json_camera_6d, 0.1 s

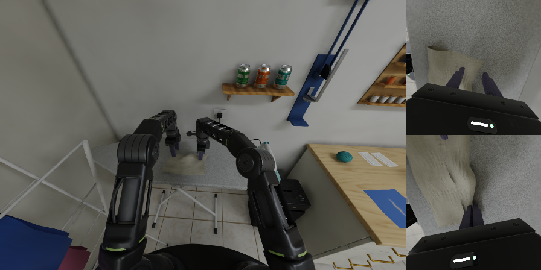R -14 142 857, -7 75 65, 9 -65 76, 4. L -175 105 863, 0 76 65, 18 -64 75, 51. Camera 1559, 0 -76 -65
{"right": {"position": [-0.014, 0.142, 0.857], "rotation": [-0.993, -0.114, 0.019, 0.089, -0.646, 0.758], "gripper": 0.004}, "left": {"position": [-0.175, 0.105, 0.863], "rotation": [-0.983, -0.118, 0.140, 0.183, -0.636, 0.750], "gripper": 0.051}}

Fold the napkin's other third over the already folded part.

{"right": {"position": [-0.015, 0.142, 0.856], "rotation": [-0.994, -0.107, 0.025, 0.089, -0.646, 0.758], "gripper": 0.000}, "left": {"position": [-0.151, 0.099, 0.852], "rotation": [-0.982, -0.120, 0.144, 0.188, -0.634, 0.750], "gripper": 0.051}}
